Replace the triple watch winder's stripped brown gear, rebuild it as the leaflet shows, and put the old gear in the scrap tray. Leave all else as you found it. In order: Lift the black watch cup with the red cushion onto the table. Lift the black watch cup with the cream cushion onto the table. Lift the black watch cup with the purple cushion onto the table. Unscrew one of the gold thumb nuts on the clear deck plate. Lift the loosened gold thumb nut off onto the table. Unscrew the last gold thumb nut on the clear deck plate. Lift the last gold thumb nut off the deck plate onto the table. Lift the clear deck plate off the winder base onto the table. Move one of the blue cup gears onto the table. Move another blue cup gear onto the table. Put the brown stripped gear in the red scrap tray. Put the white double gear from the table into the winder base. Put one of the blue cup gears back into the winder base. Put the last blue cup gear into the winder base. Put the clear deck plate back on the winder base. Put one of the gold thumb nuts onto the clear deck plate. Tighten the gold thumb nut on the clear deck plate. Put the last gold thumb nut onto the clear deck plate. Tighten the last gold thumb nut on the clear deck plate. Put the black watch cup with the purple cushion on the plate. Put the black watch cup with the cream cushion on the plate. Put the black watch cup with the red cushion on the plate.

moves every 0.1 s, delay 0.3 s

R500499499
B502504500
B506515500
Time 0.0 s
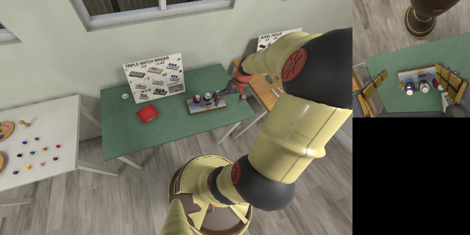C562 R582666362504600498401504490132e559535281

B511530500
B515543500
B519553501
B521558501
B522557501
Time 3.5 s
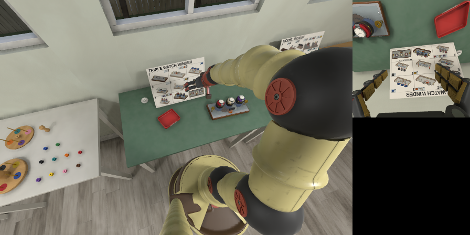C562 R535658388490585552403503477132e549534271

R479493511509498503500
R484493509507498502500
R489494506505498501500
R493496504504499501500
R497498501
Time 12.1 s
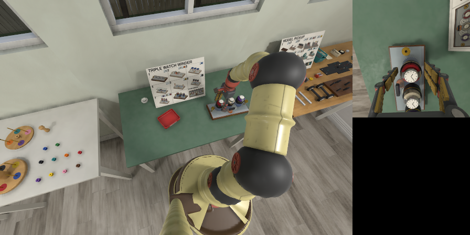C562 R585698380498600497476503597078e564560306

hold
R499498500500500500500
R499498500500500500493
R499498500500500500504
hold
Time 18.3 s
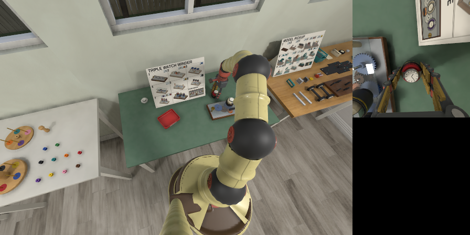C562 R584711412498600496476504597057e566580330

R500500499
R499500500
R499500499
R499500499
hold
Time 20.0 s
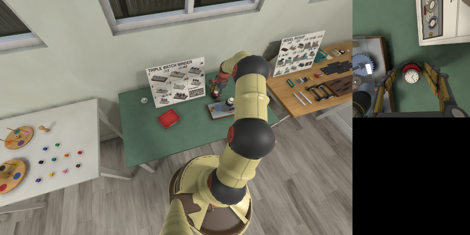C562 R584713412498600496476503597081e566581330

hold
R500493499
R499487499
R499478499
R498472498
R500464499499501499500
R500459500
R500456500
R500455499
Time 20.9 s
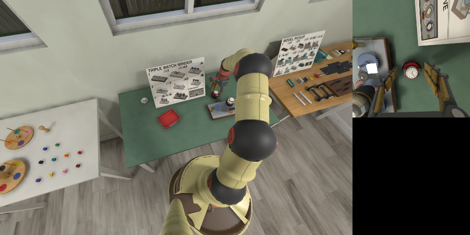C562 R584706412498600496476503597081e565577328

R503459495
R507466490
R514477480
R520486471
R524492465
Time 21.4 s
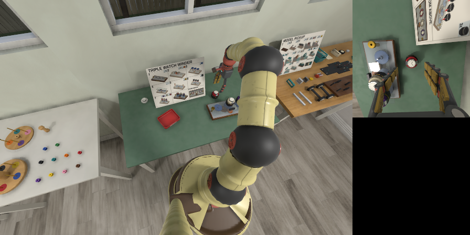C562 R584686412499600496477504597081e564567322

R524493466
R524493466
R524495466
R523497469
R520503474
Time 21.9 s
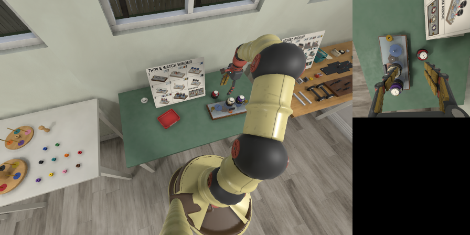C562 R594679399499600496477504597081e567559312

R512516484
R504528494
R500533499
R499530500
R498524499
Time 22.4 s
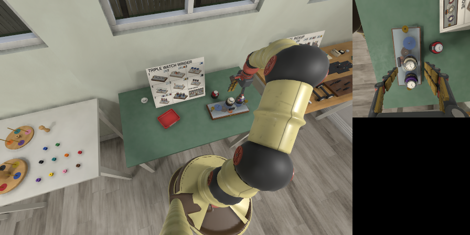C562 R604680386499600496477504597081e571556305

R498519498
R498513498
R499508499
hold
hold
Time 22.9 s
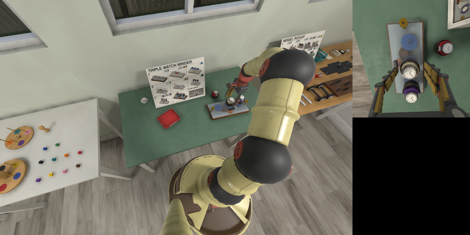C562 R604695386499600495477505597081e573562310

hold
hold
R498499496500499500470
R498499493
hold
R499497497501500500500
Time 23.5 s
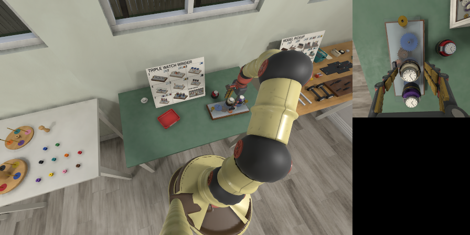C562 R604698386499600495477504597081e573563311

hold
hold
R499499499
hold
hold
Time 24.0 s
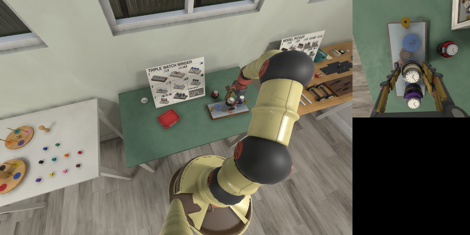C562 R604698384499600496476504597061e573563310

R499499497500500500491
hold
hold
R499498497
R499496497
R499494497
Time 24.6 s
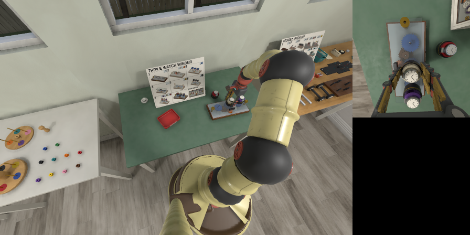C562 R604697384499600496475503597057e573563310

R499491497
R499489497
R499491497
R499492497
R499491498
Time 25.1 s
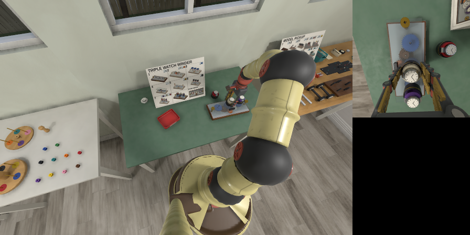C562 R603696384499600496475503597057e573562308

R499491499
R498491500
R498493499
R499495499
hold
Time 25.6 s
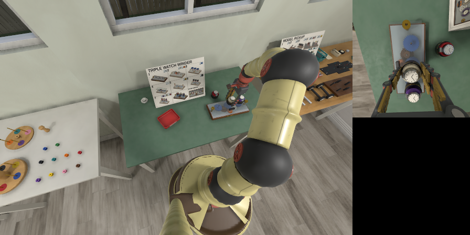C562 R603693384499600496475504597056e572560308

hold
hold
R499495503500501500500
R500494508
R500493517
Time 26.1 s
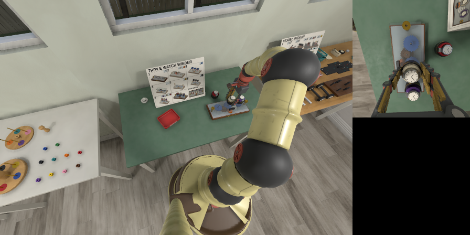C562 R603692384499600496475504597056e572560307

R500495524
R499496531500500500500
R499498534
R498499537
R497500538
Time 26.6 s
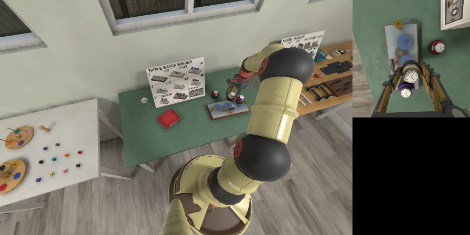C562 R604690392498600495476504597056e573562311

R497501537
R497504533
R497513524
R498522516
R499529507
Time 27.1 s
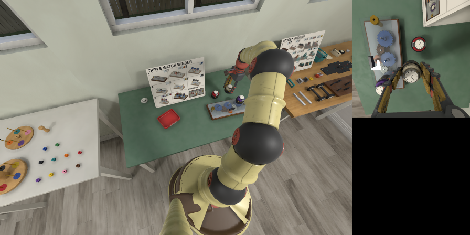C562 R603691410498600495476505597056e574571323

R500530503
R499527499
R499521498
R499513498
R499507498
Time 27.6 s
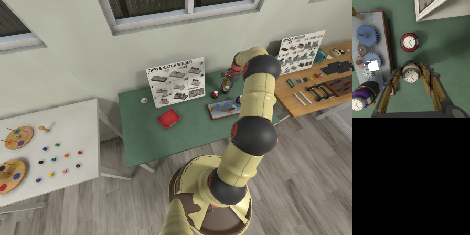C563 R603704417498600495476504597056e575581331

R499502498
hold
hold
hold
R500498499
